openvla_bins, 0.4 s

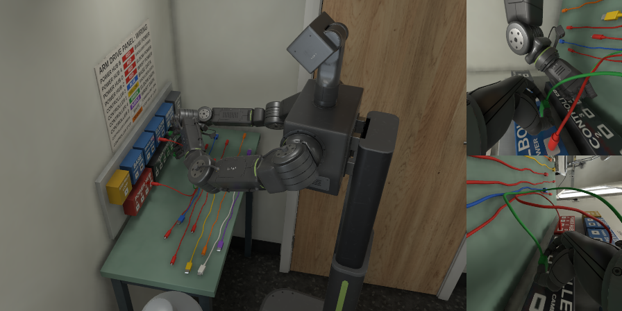R -232 0 1751, -65 54 53, -18 58 -80, 6, tips 14 25 91, 15 50 92, 5 38 53, -9 36 47, -18 36 43. L -234 -82 1657, -63 52 58, -27 55 -79, 6, tips 15 -26 91, 15 -51 92, 5 -38 53, -9 -36 47, -19 -35 42. Base. Camera 1975, 0 -80 -60

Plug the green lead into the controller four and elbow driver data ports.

124 127 129 130 127 133 0 128 128 128 128 128 128 128 128 128 128 128 128 128 128 128 124 127 129 131 124 124 0 128 128 128 128 128 128 128 128 128 128 128 128 128 128 128 128 128 128
